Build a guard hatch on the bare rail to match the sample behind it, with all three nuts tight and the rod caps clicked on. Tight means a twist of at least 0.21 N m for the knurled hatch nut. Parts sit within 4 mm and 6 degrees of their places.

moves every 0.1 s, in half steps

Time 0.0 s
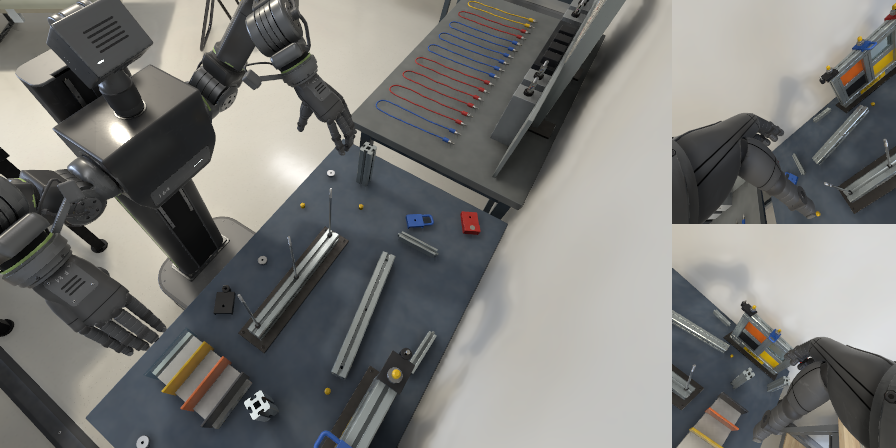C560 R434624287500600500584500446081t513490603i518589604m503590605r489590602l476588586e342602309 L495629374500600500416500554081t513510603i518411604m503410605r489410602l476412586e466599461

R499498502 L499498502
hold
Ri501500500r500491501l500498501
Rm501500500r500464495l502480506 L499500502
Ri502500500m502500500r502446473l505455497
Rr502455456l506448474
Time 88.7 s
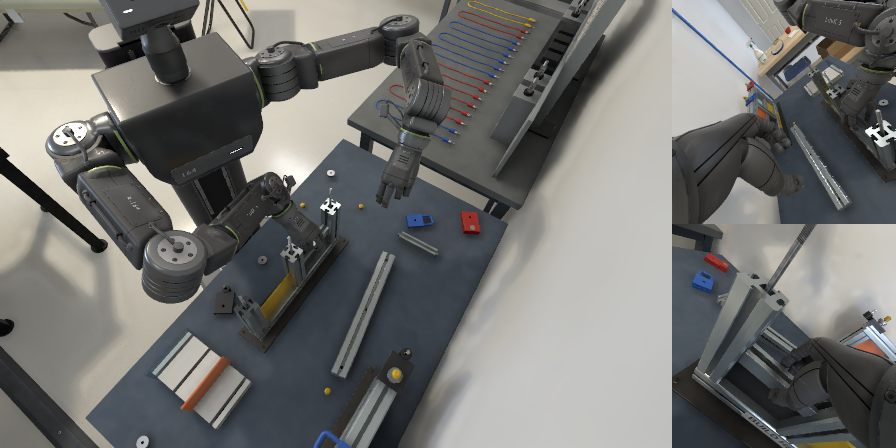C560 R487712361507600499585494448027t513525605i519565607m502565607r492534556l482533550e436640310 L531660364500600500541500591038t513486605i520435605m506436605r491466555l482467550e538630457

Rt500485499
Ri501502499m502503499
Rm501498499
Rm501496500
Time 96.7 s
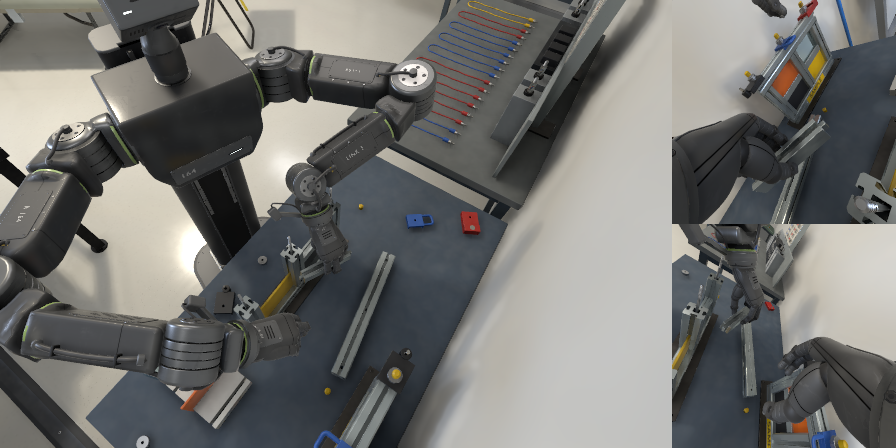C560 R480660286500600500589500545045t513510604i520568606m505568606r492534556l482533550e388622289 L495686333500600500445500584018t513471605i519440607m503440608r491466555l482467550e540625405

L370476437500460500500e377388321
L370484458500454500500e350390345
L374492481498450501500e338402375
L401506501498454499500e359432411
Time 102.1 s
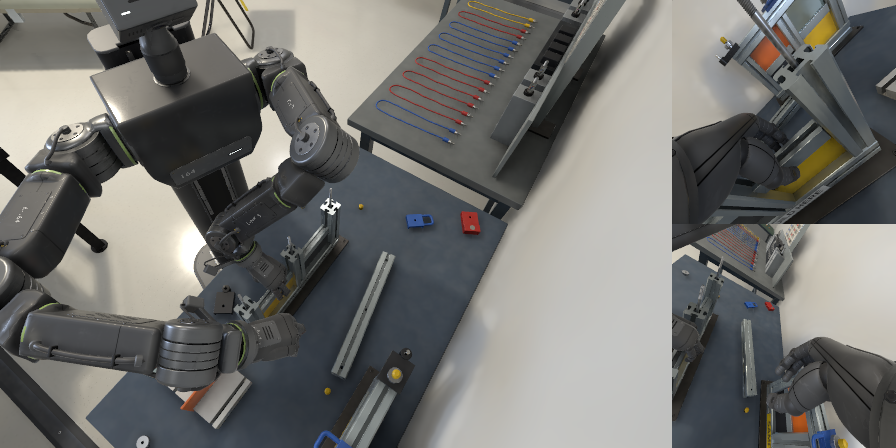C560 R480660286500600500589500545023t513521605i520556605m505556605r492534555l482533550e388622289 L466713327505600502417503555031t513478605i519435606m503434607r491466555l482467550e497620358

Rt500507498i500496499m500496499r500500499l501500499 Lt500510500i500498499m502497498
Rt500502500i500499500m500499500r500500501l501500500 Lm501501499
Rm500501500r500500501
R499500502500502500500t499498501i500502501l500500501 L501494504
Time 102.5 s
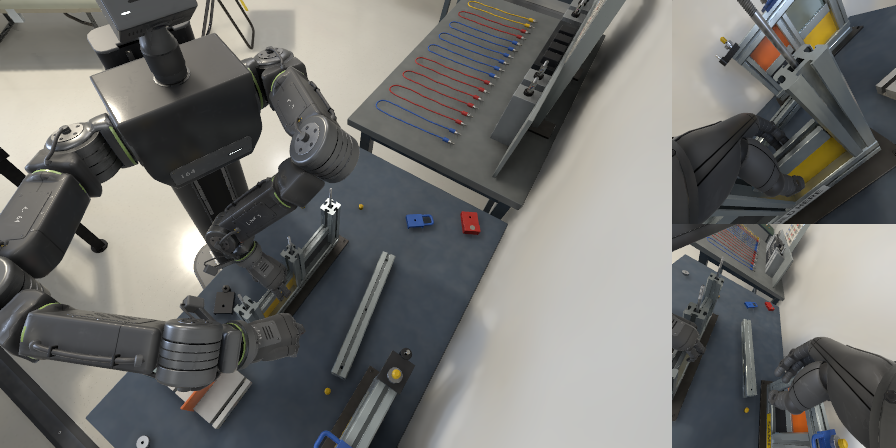C560 R480660286500600500589500545018t513524604i520555605m505555605r492534556l483533550e388622289 L466713327505600502417503555042t513488605i519433605m505433605r491466555l482467550e497620358

R486516502500510500500i500501500m500501500 L501476502501502502500
R470536498500518500500t500499500 L503450497501508502500i501501500
R446564494500532500500 L518416482504528507500
R427586491501544498500 L536392471507548510500e570414572
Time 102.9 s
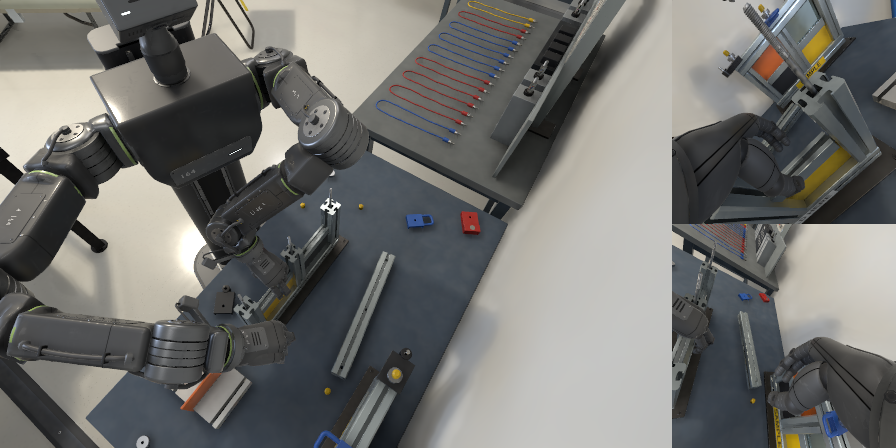C560 R475666285500600500594500535020t513523605i520555605m505556605r492534556l482533550e381624289 L467705326504600502420501560042t513488605i520433605m505433605r491466555l482467550e500614361

R412602489501552498500 L560384477508558512500e595414600
R407608489502556499500 L580390496507558510500e616444623
R405608487500558500500 L601404526507552509500e622468644
R403610486500558500500 L616418550504546505500e612478662
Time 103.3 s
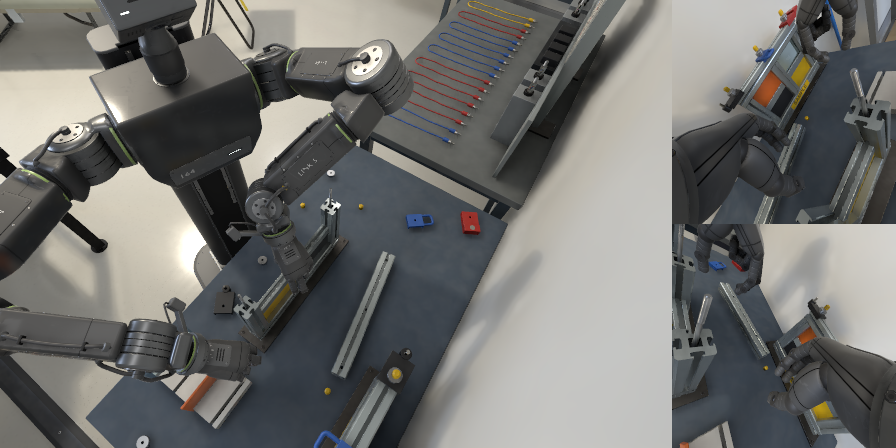C560 R456688282501600500600499497020t513523605i520555605m505556605r492534556l482533550e362629291 L482683326498600508449493586042t513488605i520434605m505433605r491466555l482467550e519601382

R400608483500560500500 L621428568501542504500e593484675
R400606483501560502500 L617434577498540501500e579504685
R401602480501560502500 L614436582496542499500e570540696
R410598482501556502500 L616438586494544500500e551562697
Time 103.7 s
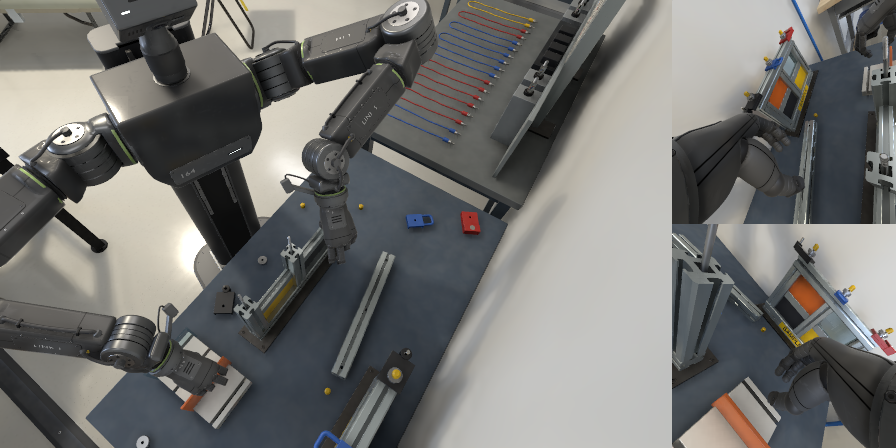C560 R438707278501600500592499460020t513523605i520555605m505556605r492534556l482533550e348636296 L504671339499600506473495596042t513488605i520434605m505433605r491466555l482467550e535602416

R429584485501544502500 L615440584494546500500e534584686
R454564490499528502500 L610444581494546500500e513588658
R476538494499514502500 L590454568494540500500e500574616
R489516499 L567466552496532501500e493546577
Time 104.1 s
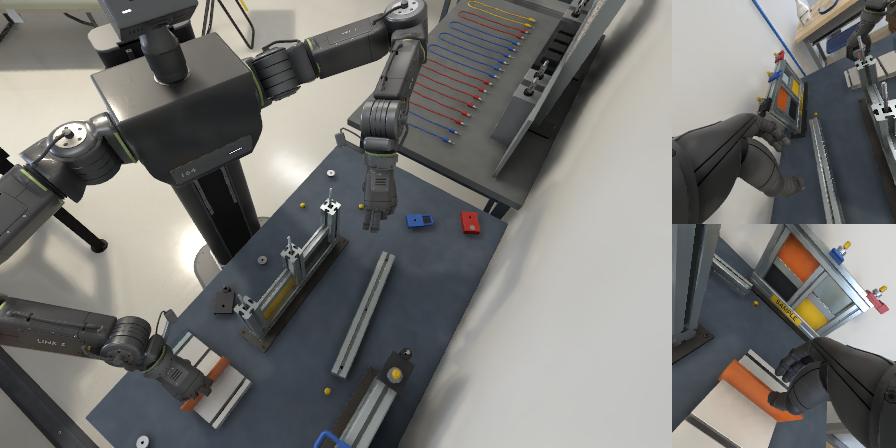C560 R430718276500600500584500446020t513523605i520555605m505556605r492534556l482533550e344641299 L522661352500600500500500600042t513488605i520434605m505433605r491466555l482467550e539617447

R496504499500502500500 L537480529498518501500e494522537
L516490512500508500500e498510509
Le500500500
hold
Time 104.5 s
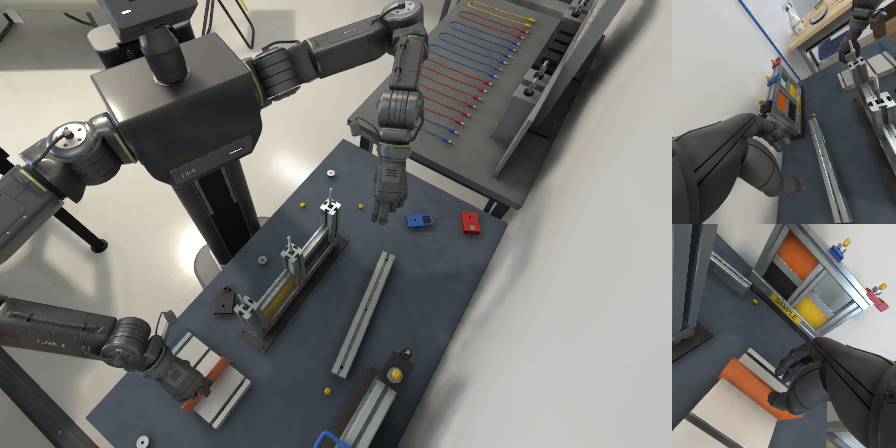C560 R430718276500600501584500445020t513523605i520555605m505556605r492534556l482533550e343641299 L525660355500600499506501600042t513488605i520434605m505433605r491466555l482467550e538620452

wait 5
R501498502 L498500501
hold
hold
hold
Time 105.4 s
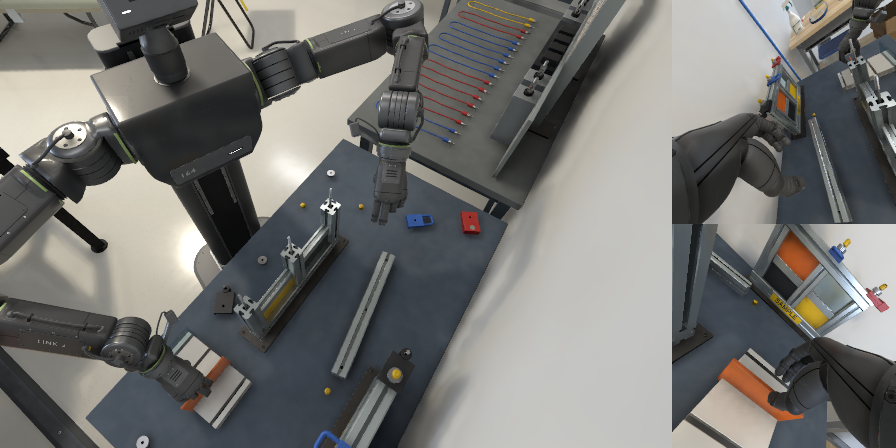C560 R430718276500600500584500445020t513523605i520555605m505556605r492534556l482533550e344641299 L525660355500600500506500600042t513488605i520434605m505433605r491466555l482467550e538620452

R501510502
R500520500
R500530500
R500534500
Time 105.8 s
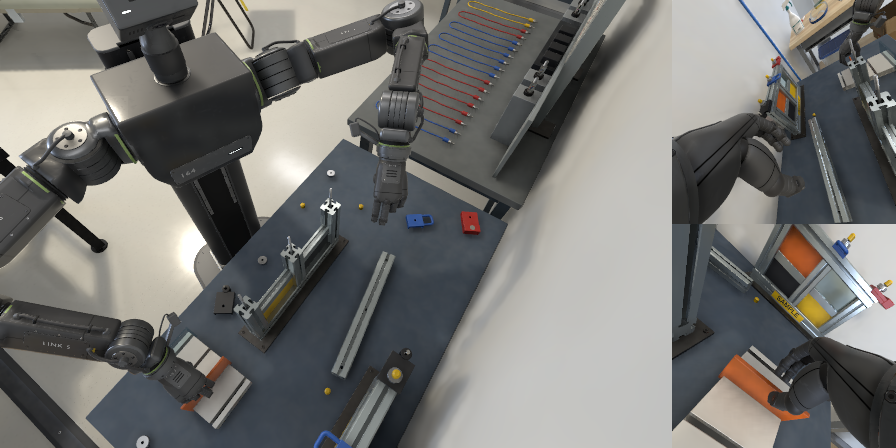C560 R431722276500600501584500445020t513523605i520555605m505556605r492534556l482533550e345642298 L525660355500600500506500600042t513488605i520434605m505433605r491466555l482467550e538620452

R499536502
R499534502
R499522502
hold
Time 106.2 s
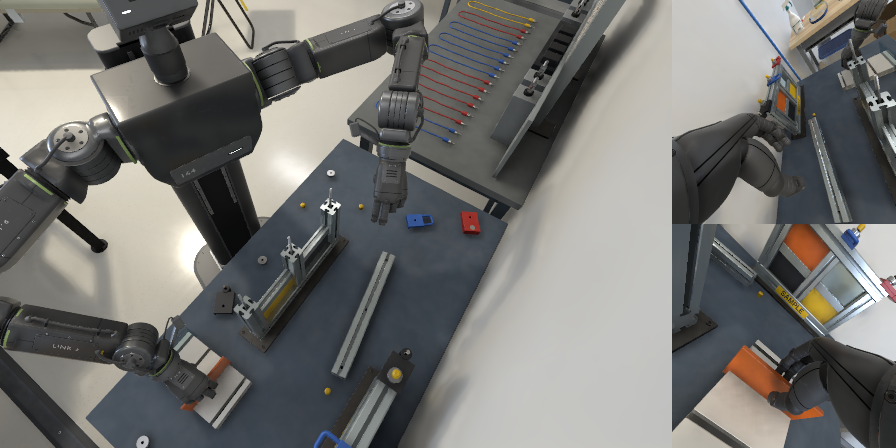C560 R431727276500600501584500445020t513523605i520555605m505556605r492534556l482533550e347645298 L525660355500600500506500600042t513488605i520434605m505433605r491466555l482467550e538620452

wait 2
Rt500503500i499498500m499498500
Rm499497499
Rt500504500
Rt500504500i499498500m499497499
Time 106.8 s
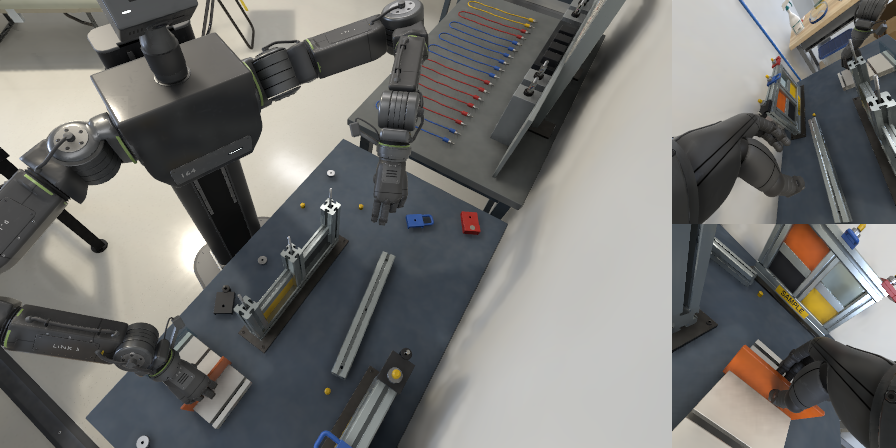C560 R431728276500600500584500445015t513526605i519554605m504553604r492534556l482533550e347645298 L525660355500600500506500600042t513488605i520434605m505433605r491466555l482467550e538620452

Rt500504500
Rt500505500i499498500m499498500
Rt500505500i500498500m499498500
Rt501505499i500497500m500497500
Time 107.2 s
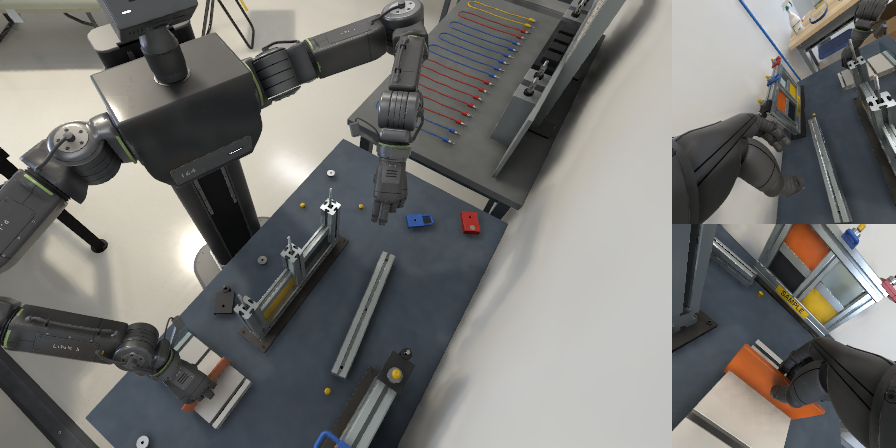C560 R431728276500600500584500445007t513531605i518551605m503550604r492534556l482533550e347645298 L525660355500600500506500600042t513488605i520434605m505433605r491466555l482467550e538620452

Rt501507498i500497499m500497499
Ri500497499m500497499
Rt501507498i500496499m500496498
Rt500507498i499497499
hold
R499496502
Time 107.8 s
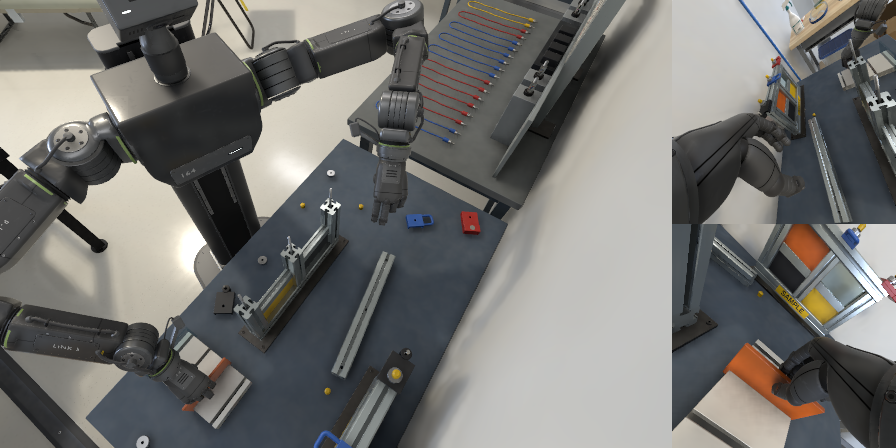C560 R431728276500600500584500445003t513534604i518549605m503549604r492534556l482533550e347645298 L525660355500600500506500600042t513488605i520434605m505433605r491466555l482467550e538620452

R499482502t499508497
R501466502t500508497
R501452502498502501500
R505440505500504500500
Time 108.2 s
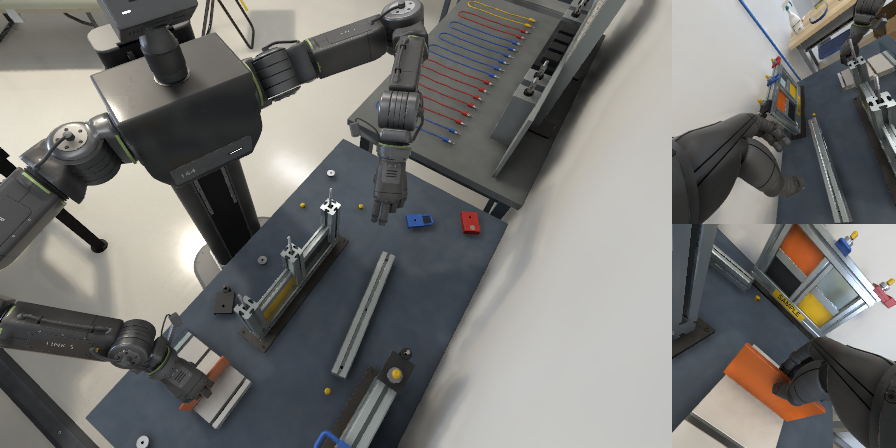C560 R431722276500600500583500445002t513535604i517550605m503549604r492534556l482533550e345644298 L525660355500600500506500600042t513488605i520434605m505433605r491466555l482467550e538620452

R520422511500510500500
R539404522500516500500e516472489
R560392535500522500500e540470478
R575388543500526500500e560466469
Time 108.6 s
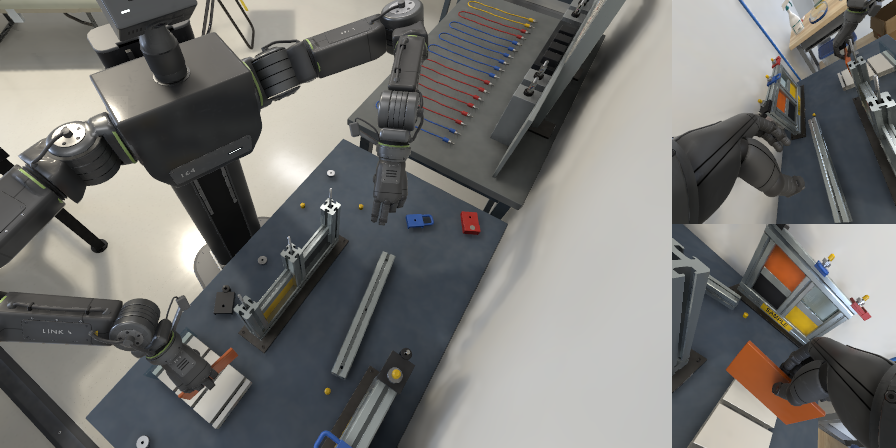C560 R438705280500600500577500436002t513535604i517550605m503549604r492534556l482533550e347639297 L525660355500600500506500600042t513488605i520434605m505433605r491466555l482467550e538619452

R585390551500528500500
R591396558500526500500
R595402565500522500500
R597410572500518500500e630432476
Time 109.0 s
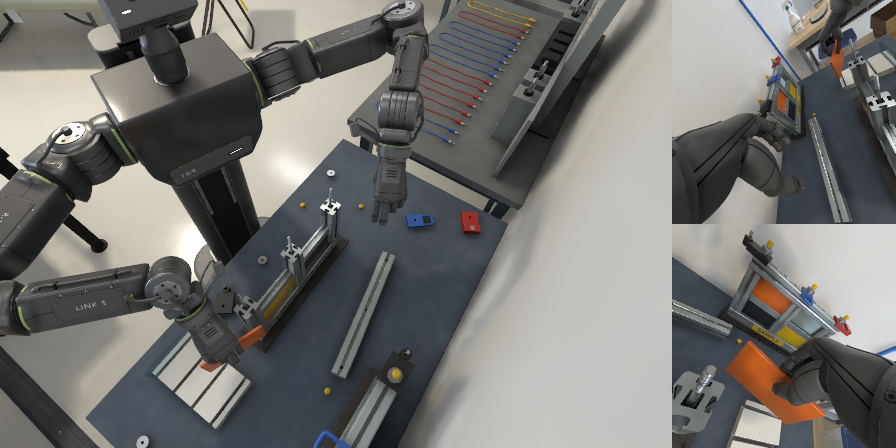C560 R455686290500600500566500425002t513535604i517550605m503549604r492534556l482533550e363633291 L525660354500600500506500600042t513488605i520434605m505433605r491466555l482467550e538619452

R599422580e637400491
R599432586e643376514
R597444595500494500500e639372536
R595456602500486500500e629402545
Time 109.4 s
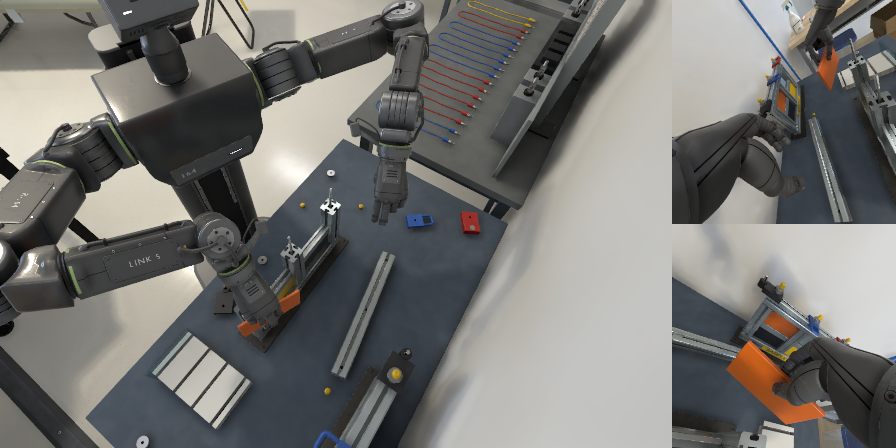C560 R474675306500600500565500424002t513535604i517550605m503549604r492534556l482533550e388613292 L525660355500600500506500600042t513488605i520434605m505433605r491466555l482467550e538620452

R591470609500476500500e618442544
R587482617500470500500e608476538
R580492623502464499500e602494538
R571500627502462499500e594502540
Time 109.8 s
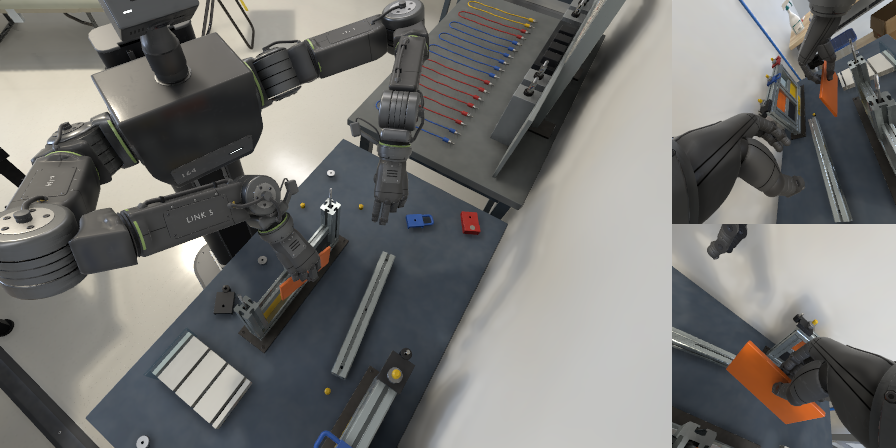C560 R490672327499600500578501437002t513535604i517550605m503549604r492534556l482533550e409605300 L525660355500600500506500600042t513488605i520434605m505433605r491466555l482467550e538619452

R552502633501462498500e587504544
R532502636501468498500e577502545
R501498629501484498500e564490549
R474496613502498499500e550462561
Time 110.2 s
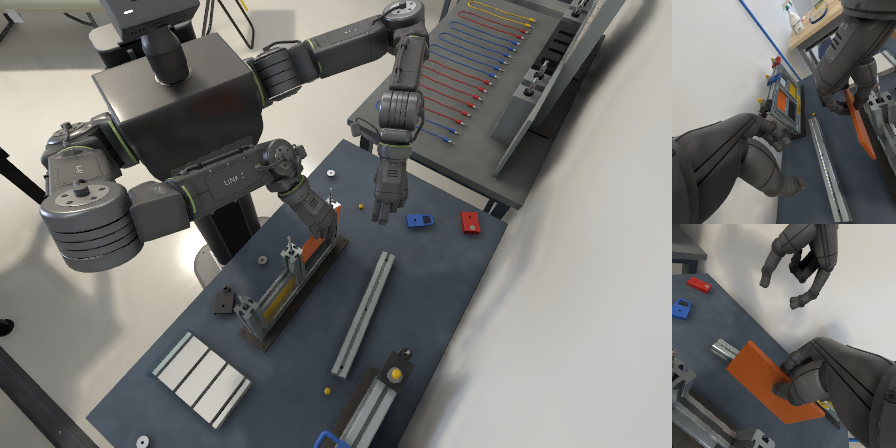C560 R495672351499600500587500450002t513535604i517550605m503549604r492534556l482533550e424604308 L526660355500600500506500600042t513488605i520434605m505433605r491466555l482467550e538619452

R459502584502508499500e534450561
R461508555502512499500e521462546
R472510527502510499500e513484523
hold
